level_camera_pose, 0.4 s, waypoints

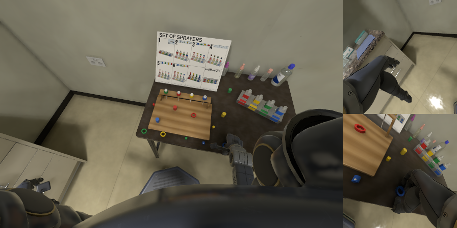R 291 747 206, 0 100 1, 39 -1 92, 26, tips 16 18 107, 16 74 107, 6 44 75, -10 40 66, -21 39 60. L -452 579 -12, 0 100 0, 79 0 -61, 96, tips 15 12 123, 21 -106 124, 4 -106 125, -13 -107 122, -28 -104 102. Base. Camera 743, 0 88 47, 100 0 0
R573687302500600501539499592026t500500500i500500500m500500500r500500500l500500500 L387645247500600500579500439096t500500500i500500500m500500500r500500500l500500500 B500500500

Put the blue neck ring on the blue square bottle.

R573688301500600500539500592010t501510500i500491500l500500499
